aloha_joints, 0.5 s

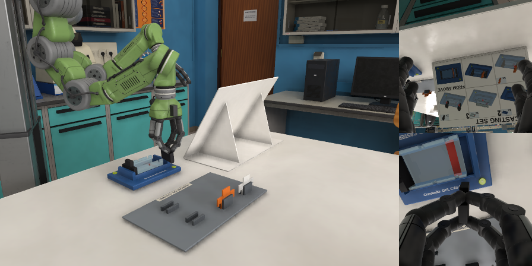R joints 39 -16 47 87 111 158 54, 362 -422 998, 0 0 -100, 95 32 0, 0, tips 20 -6 145, 18 7 145, -18 6 145, -18 -10 146. L joints -10 -14 54 92 152 141 -11, 484 18 1129, 24 -48 -85, 93 35 7, 126, tips 18 74 147, 18 -74 147, -18 -74 147, -18 74 147. Torso joints 846. Base. Camera 179 -1302 1297, 30 91 -28, 95 -31 0
[-0.171, -0.236, 0.938, 1.605, 2.661, 2.459, -0.191, 1.00, 0.018, 0.074, 0.147, 0.018, -0.074, 0.147, -0.018, -0.074, 0.147, -0.018, 0.074, 0.147, 0.674, -0.285, 0.812, 1.515, 1.936, 2.762, 0.940, 0.00, 0.020, -0.006, 0.145, 0.018, 0.007, 0.145, -0.018, 0.006, 0.145, -0.018, -0.010, 0.146, 0.846, 0.000, 0.000, 0.000]

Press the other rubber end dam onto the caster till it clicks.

[-0.171, -0.236, 0.938, 1.605, 2.662, 2.459, -0.191, 1.00, 0.018, 0.074, 0.147, 0.018, -0.074, 0.147, -0.018, -0.074, 0.147, -0.018, 0.074, 0.147, 0.580, -0.444, 0.847, 1.641, 1.921, 2.784, 0.920, 0.00, 0.019, 0.016, 0.132, 0.018, -0.024, 0.124, -0.018, -0.025, 0.124, -0.018, 0.022, 0.125, 0.846, 0.000, 0.000, 0.000]
